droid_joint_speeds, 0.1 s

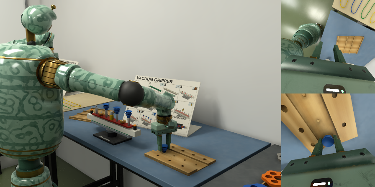R joints 76 66 -91 90 -123 84 -78, 461 -424 27, 0 0 -100, -98 19 0, 34. L joints 151 86 -119 137 160 -131 21, 283 345 289, -1 -1 -100, 98 18 -1, 37. Torso joints 357. Base. Camera -466 -1358 586, 63 74 -23, 76 -65 -1

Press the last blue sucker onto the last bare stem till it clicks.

[0.11, 0.04, 0.01, 0.10, -0.03, 0.15, -0.01, 0.78, 0.00, 0.01, 0.00, 0.00, 0.00, -0.01, 0.00, 0.66, 0.000, 0.000, 0.000, 0.00]
